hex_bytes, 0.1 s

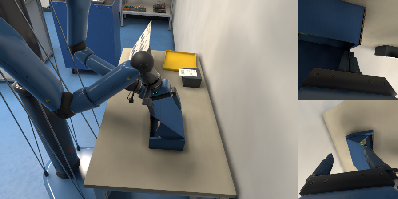R 99 542 562, 45 89 1, -89 45 10, 94. L 104 689 785, 89 46 -3, 2 1 100, 6. Base. Camera 1677, 4 67 75, 100 -6 0

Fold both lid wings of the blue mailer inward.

71B81882D7E480B7E0000800800800800800800FF2800800800
